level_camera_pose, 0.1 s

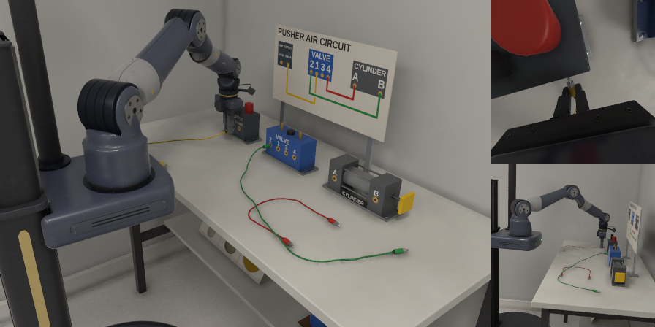R -54 626 1561, 0 100 0, 59 0 -81, 11. Base. Camera 1460, 1 44 90, 100 -1 0
R487657640500600500559500419011 B500500500

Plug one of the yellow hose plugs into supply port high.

R487657641500600500559500419000
